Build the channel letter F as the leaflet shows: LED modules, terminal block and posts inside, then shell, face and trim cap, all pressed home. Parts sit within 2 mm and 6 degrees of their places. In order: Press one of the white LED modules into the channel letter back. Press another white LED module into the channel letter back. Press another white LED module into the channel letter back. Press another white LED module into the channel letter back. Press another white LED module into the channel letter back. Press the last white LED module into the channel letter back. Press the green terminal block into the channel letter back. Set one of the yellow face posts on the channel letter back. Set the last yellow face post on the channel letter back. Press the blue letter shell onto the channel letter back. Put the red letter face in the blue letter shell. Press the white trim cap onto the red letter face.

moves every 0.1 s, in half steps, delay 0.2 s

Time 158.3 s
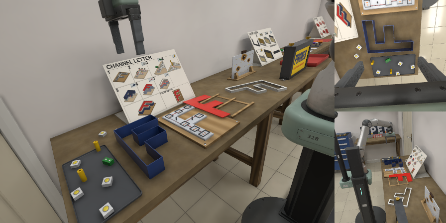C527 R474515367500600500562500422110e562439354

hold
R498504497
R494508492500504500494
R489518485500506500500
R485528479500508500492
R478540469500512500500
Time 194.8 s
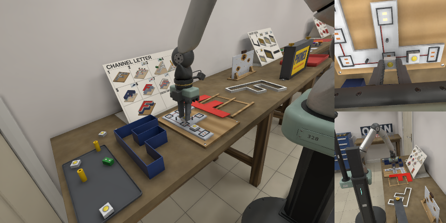C527 R508585392495600495563499422023e555449378

hold
hold
R498502501
R497504502503500500500
R497506502
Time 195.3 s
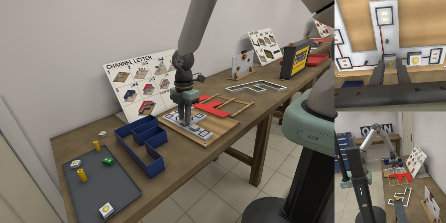C527 R508586392495600495563500422023e555450378

R498506501
hold
R500502500
R500504500
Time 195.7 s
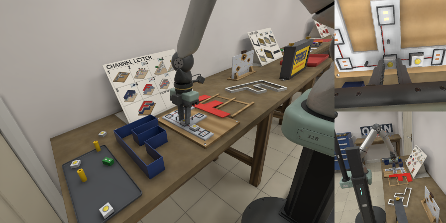C527 R508588392495600497563501422023e553451378

R500506500
hold
R499504498
hold
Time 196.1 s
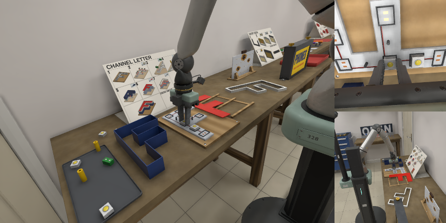C527 R508588392495600496563500422023e553451378

R499506498
R499508498
hold
R499510498
R499512498
R500500500
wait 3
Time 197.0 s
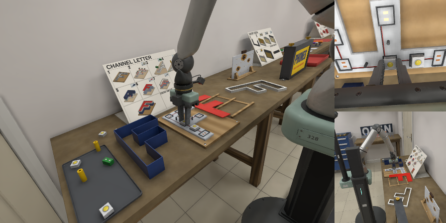C527 R508588392495600497563501422023e553451378

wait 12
R500498500
hold
R500500500
hold
hold
hold
hold
hold
R500500500500500500515
hold
hold
hold
R500498500
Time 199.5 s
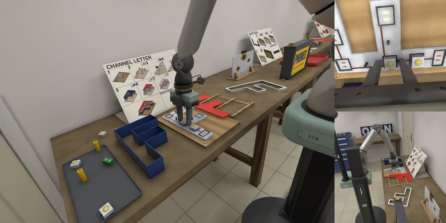C527 R508588392495600497563501422038e553451378

R500488500
R499478498
R496464498
R489454495
R468450486498502501500
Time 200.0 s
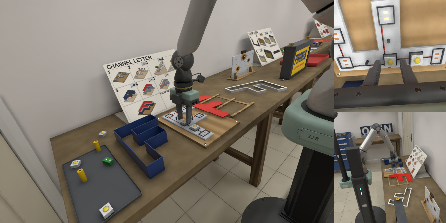C527 R508586392495600497563501422038e554449377

R445458476498506501500
R426476467500510503500
R417490464498514504500
R414498464498516504500
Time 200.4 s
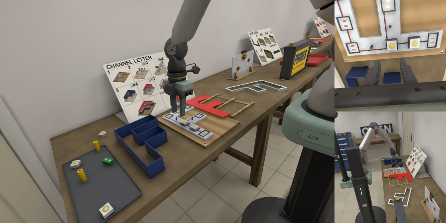C527 R501576389494600496561500421038e557446373

R413498462498516504500
R412500460498516504500
R411500463498518504500
R411500463499518506500
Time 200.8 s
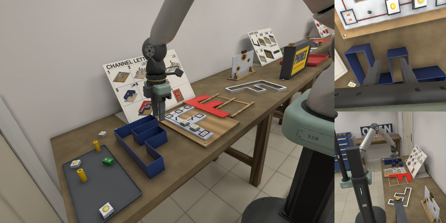C527 R482574380491600496552501414038e548451368

R412500460499516506500
R410500462498516504500
R410500462496516505500
R413500462498516507500
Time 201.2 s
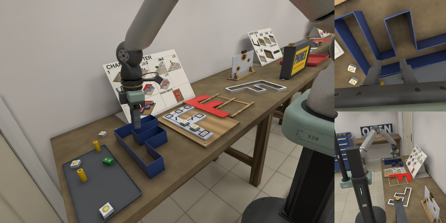C527 R462574372487599496540501408038e538458362

R414500464499516506500
R413502462498516504500
R412502460498516504500
R413502462499516506500
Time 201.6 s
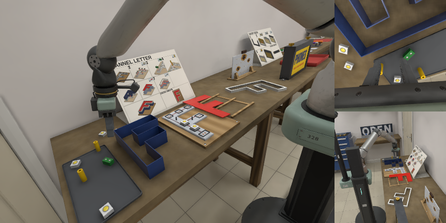C527 R442574363484599496528501404038e528469356

R414506464499514506500
R422518468498510504500
R436530473500506503500
R461540484
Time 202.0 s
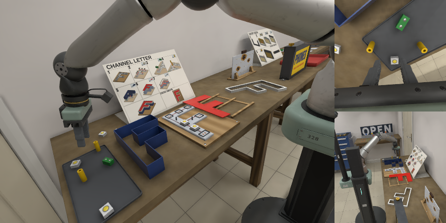C527 R425574356481598497517500401038e519486350

R482542493
R494532499
R497520500
R498510501
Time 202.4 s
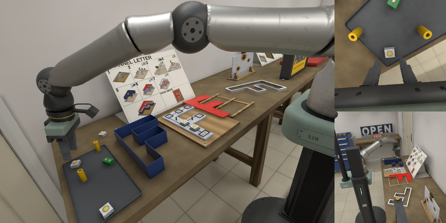C527 R413582351480598497513500401038e513505348

hold
hold
R500502500
R500508500
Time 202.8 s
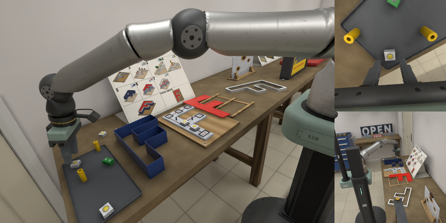C527 R413586351480598497513500401038e513507348

R500514500
R500518500
R500520500
R500520500
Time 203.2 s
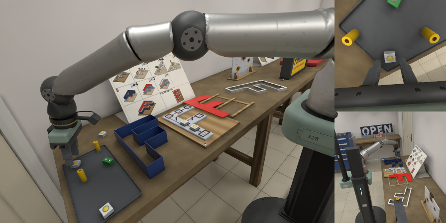C527 R413588351480598497513500401038e513508348

R501516502498502501500
R501510502
R500502500500500500500
hold
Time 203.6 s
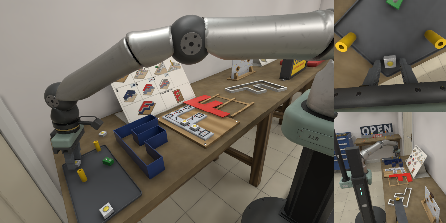C527 R413592351479598497512499401038e512510348

hold
R500500500500500500462
hold
hold
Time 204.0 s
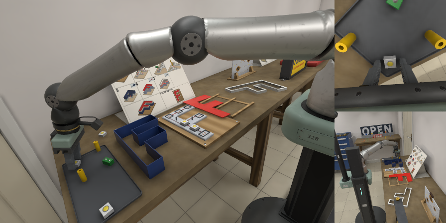C527 R413592351479598497513500401038e512510348

hold
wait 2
R500490500
R500478500
R500464500
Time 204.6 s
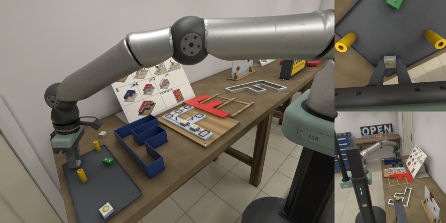C527 R413592351479598497513499401023e512510348

R501454502
R511440509500498500500
R526436518500496500500
R546450536500490500500
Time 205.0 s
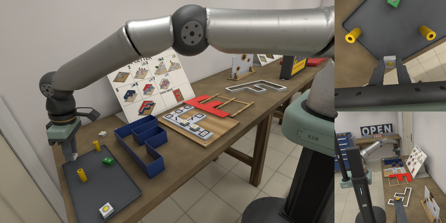C527 R413583351479598497513500401023e513505348

R565472549500486500500
R576488556499484498500
R578496557500484497500
R577502558502484499500
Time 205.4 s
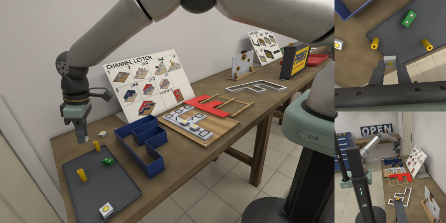C527 R425574360479598495521500402023e519485352

R577500558500482500500
R578498559499482498500
R578498559499484498500
R578500559500484500500
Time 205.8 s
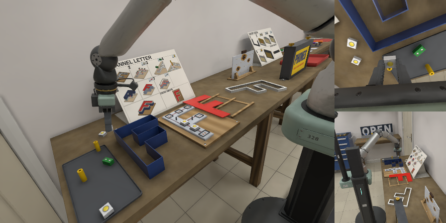C527 R442574373480598493534500406023e529470362

R576502561502484499500
R576502561500484497500
R577500558499484498500
R577498558500484500500
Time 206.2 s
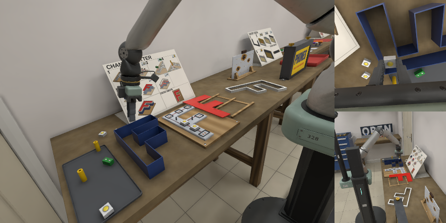C527 R460574386481598491546500411023e539462372

R575498559500484500500
R577500558500484500500
R577504558499484498500
R568516552499488498500
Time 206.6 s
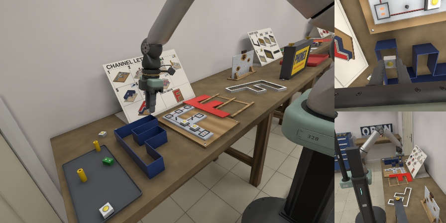C527 R477574400483598488556500417023e549456382

R555530544500494500500
R534542527
R517546513
R504538505
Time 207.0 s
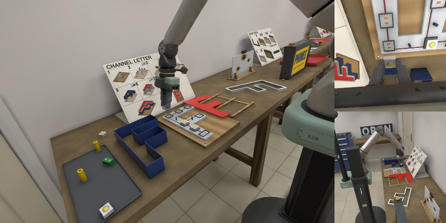C527 R490577410484598487562500422023e557455391

R501524502
R500512500
hold
hold
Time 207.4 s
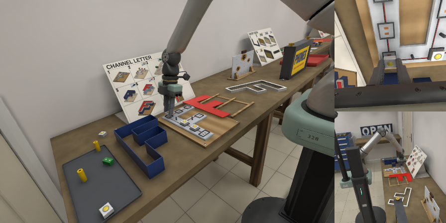C527 R492586411484598487562500422023e555459395

R500500500
R501502502
R501504502
R501506502
hold
R500504500
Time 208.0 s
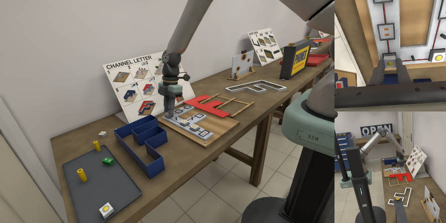C527 R492586411484598487562500422023e555460395

R500506500
hold
R500504500
R500504500
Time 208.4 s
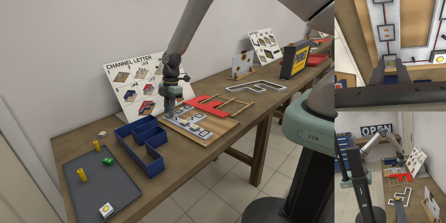C527 R492587412484598487562500422023e555460395

R500504500
R502506499
hold
R503508500
hold
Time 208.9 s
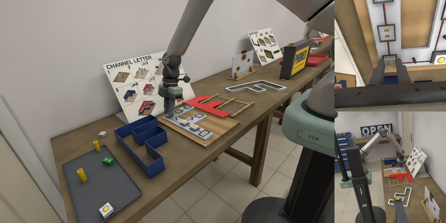C527 R492588412483598487562500422023e554461396

R503510500
R503512500
R503514500
R500500500
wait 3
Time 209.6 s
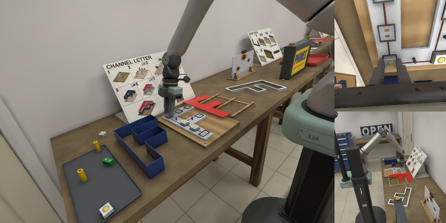C527 R492588412483598487562500422023e554461396

hold
hold
R503500500
hold
R500500500
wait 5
R503500500
hold
R500500500
hold
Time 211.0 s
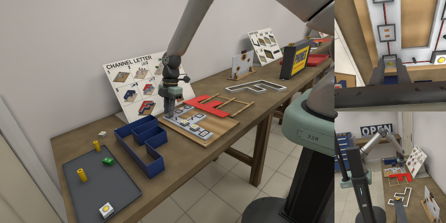C527 R492588412483598487562500422023e554461396

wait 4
R503500500500500500515
hold
hold
hold
R500498500
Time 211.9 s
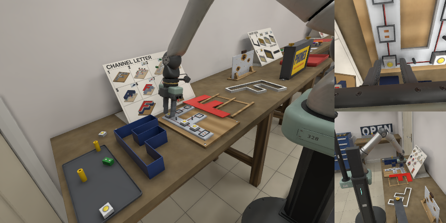C527 R492588412483598487562500422038e555461396

R500490500
R499482498
R499470498
R495458496
R479452488500506500500
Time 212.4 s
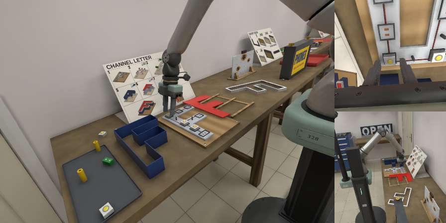C527 R492585411484598487562500422038e555460395

R459456478500514500500
R443470470500522500500
R434484464499530498500
R427494461500534500500
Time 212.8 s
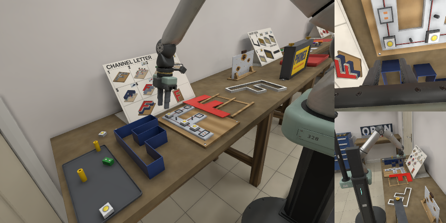C527 R486575408482598488556500417038e556455389

R426498460500534500500
R428500459500532500500
R427502461502532499500
R425502465502534499500
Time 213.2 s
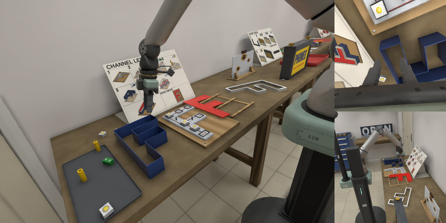C527 R470574399481598492534499406038e546457380

R423502472501534502500
R420502482501534502500
R419502490500534500500
R417502499500532500500
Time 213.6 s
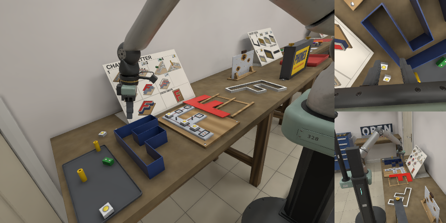C527 R453574392480598498508500400038e536464369

R419502507500532500500
R418504513501534502500
R422510512501532502500
R433524510501524502500
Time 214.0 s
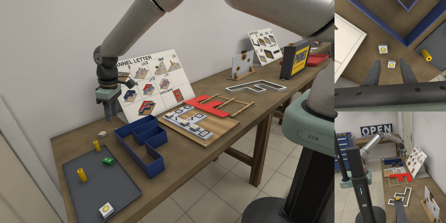C527 R434575393481598503482500402038e525477364

R447538509501514502500
R469544505
R488540501498502501500
R497530500
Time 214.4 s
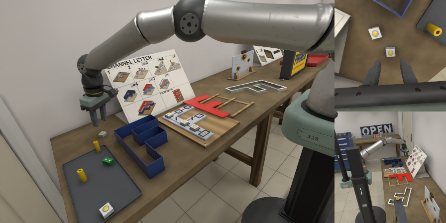C527 R422580394481598507467501406038e516499364

R498520501
R500510500
hold
hold
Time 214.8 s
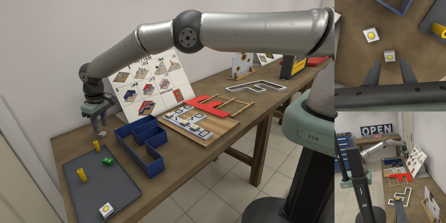C527 R420587394481598506466500406038e515506365

hold
R500504500
R498508501
R498514501501500502500
R500516503
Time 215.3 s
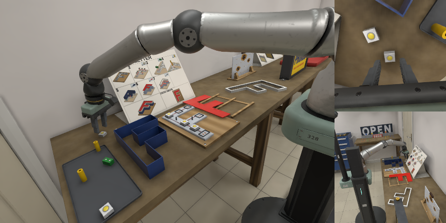C527 R420587394481598506466500406038e515506365

R498516501
R497518502
R498514501
R500510500
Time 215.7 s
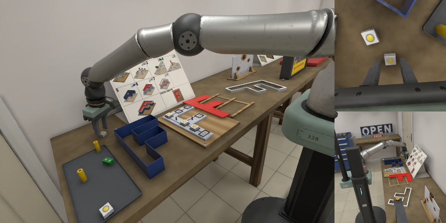C527 R420591395480598507466500406038e515509365

hold
hold
R500500500500500500462
hold
